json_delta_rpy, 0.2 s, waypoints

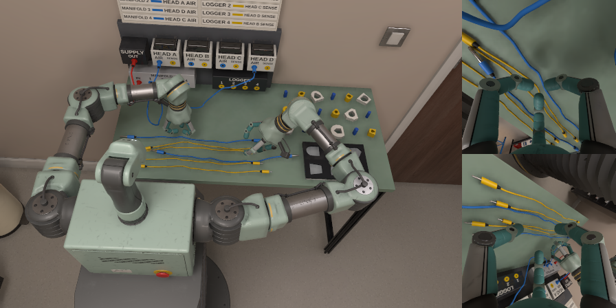R 388 -302 1001, 0 55 -84, 0 84 55, 59, tips 0 -37 147, 33 19 146, -32 19 147. L 506 -42 906, 0 0 -100, 100 -6 0, 19, tips 0 17 133, 15 -9 133, -15 -9 133. Base. Camera -302 -198 2035, 53 -3 -85, 2 -100 5

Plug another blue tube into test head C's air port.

{"right": {"position": {"x": -0.1, "y": -0.1, "z": 0.0}, "thumb": {"thumb_x": 0.0, "thumb_y": -0.1, "thumb_z": 0.0}, "index": {"index_x": 0.1, "index_y": 0.0, "index_z": -0.1}, "middle": {"middle_x": 0.1, "middle_y": -0.1, "middle_z": -0.1}}, "left": {"position": {"x": -3.4, "y": 0.3, "z": -24.7}, "rotation": {"roll": 0.1, "pitch": 0.1, "yaw": 1.0}, "thumb": {"thumb_x": 0.0, "thumb_y": 0.0, "thumb_z": 0.1}, "index": {"index_x": -0.4, "index_y": 0.2, "index_z": 0.7}, "middle": {"middle_x": 0.3, "middle_y": 0.3, "middle_z": 0.1}}, "base": {"forward": 0.1, "left": 0.0, "turn_left": 0.0}}
